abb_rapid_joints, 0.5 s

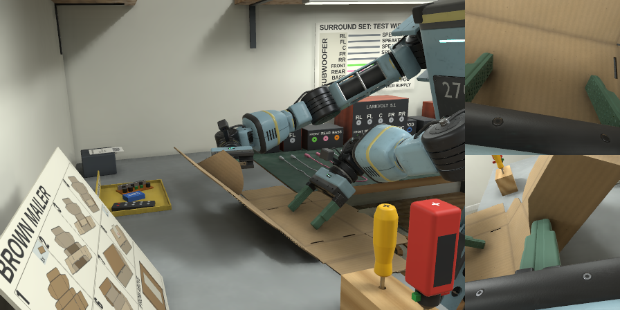R joints 71 28 -55 41 -37 72 -102, 621 -178 933, 17 97 -15, 99 -17 0, 0. L joints 77 -4 -103 84 13 -88 104, 476 -92 838, 75 4 -66, 5 -100 0, 110. Torso joints 478. Base. Camera 888 807 1230, -25 -94 -24, -96 26 -3
T_ROB_R: MoveAbsJ [70.5,28.4,-55.1,40.7,-36.9,72.2,-101.8], vmax, fine, tool0;
T_ROB_R: g_MoveTo 0.0;
T_ROB_L: MoveAbsJ [77.1,-4.2,-102.5,84.3,12.7,-88.2,104.0], vmax, fine, tool0;
T_ROB_L: g_MoveTo 110.0;
Set_torso [478.1];
Set_base [0.0,0.0,0.0];

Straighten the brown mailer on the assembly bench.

T_ROB_R: MoveAbsJ [70.0,30.7,-56.4,44.7,-37.5,82.1,-102.3], vmax, fine, tool0;
T_ROB_R: g_MoveTo 0.2;
T_ROB_L: MoveAbsJ [76.8,-4.0,-102.5,83.9,13.1,-87.6,104.0], vmax, fine, tool0;
Set_base [-0.2,0.1,0.0];
